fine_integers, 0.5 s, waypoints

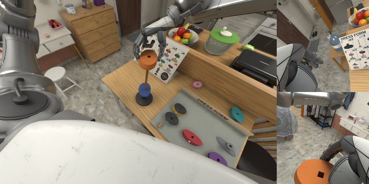R 455 86 389, -38 0 -93, -13 99 5, 75, tips 11 6 133, 25 93 135, 12 100 137, -11 44 71. L 570 363 524, 0 0 -100, -100 0 0, 104, tips 9 10 133, 25 -112 135, 7 -113 135, -11 -113 131. Base. Camera 121 23 655, 49 16 -86, 31 -95 0
45519,8595,38946,1919,-27468,-351,7452,1130,570,13320,2542,9268,13515,1249,10016,13716,-1068,4353,7137,56968,36258,52405,22198,-22196,-6,10370,877,992,13309,2490,-11245,13485,651,-11258,13531,-1132,-11316,13132,0,0,0

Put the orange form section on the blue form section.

45554,8549,35944,1921,-27466,-355,5951,1319,1738,13291,2418,8029,13431,1318,9997,13707,-1098,4349,7049,56966,36244,52409,22195,-22194,-30,10370,877,992,13309,2491,-11245,13485,652,-11258,13531,-1132,-11316,13132,16,-12,1
